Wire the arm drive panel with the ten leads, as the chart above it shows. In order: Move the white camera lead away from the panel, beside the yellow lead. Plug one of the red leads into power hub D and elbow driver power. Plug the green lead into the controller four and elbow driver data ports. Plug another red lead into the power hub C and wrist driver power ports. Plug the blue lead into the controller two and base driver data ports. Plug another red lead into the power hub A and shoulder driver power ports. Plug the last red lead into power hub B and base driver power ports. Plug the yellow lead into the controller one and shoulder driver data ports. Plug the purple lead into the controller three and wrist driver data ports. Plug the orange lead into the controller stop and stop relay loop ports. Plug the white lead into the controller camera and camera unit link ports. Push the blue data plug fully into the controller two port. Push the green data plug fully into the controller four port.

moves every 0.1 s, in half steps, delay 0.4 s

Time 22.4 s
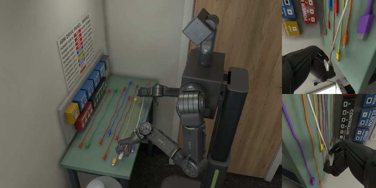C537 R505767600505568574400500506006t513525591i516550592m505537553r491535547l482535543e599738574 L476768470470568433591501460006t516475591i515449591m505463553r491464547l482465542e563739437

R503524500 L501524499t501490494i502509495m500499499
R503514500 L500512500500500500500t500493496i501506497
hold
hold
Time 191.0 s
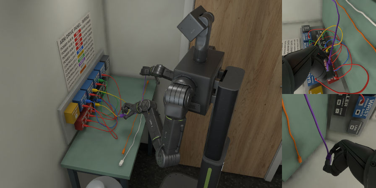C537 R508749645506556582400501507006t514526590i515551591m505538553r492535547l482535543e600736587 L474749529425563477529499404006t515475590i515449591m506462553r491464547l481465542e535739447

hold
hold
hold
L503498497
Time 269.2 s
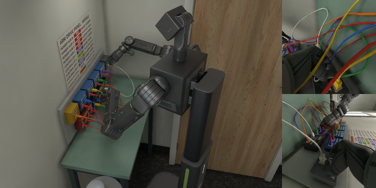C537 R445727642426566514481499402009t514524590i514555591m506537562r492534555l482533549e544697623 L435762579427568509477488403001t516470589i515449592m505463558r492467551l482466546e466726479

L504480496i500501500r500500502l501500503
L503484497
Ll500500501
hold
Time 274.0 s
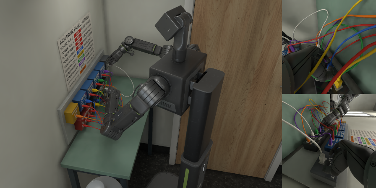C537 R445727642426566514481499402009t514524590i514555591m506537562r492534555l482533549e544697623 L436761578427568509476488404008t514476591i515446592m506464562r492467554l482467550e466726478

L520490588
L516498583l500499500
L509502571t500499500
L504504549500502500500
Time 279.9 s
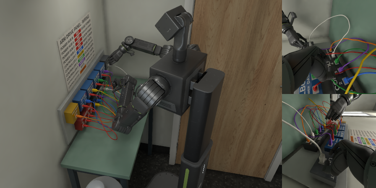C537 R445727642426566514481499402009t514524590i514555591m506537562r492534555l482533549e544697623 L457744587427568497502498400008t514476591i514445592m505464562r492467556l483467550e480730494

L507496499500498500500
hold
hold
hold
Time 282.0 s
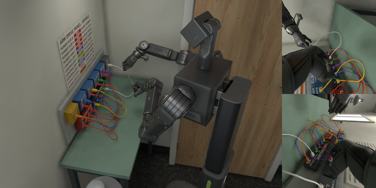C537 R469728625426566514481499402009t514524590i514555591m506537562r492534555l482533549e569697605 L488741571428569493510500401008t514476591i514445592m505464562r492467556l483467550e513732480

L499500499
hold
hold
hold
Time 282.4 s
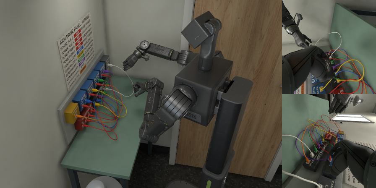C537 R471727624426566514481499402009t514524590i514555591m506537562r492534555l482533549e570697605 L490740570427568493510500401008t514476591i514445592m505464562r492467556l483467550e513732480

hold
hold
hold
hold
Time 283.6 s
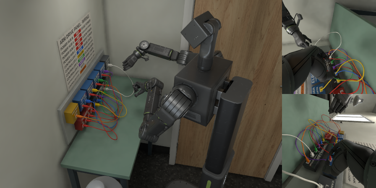C537 R470727624426566514481499402009t514524590i514555591m506537562r492534555l482533549e570697605 L489740570427568493510500401008t514476591i514445592m505464562r492467556l483467550e513732480

done
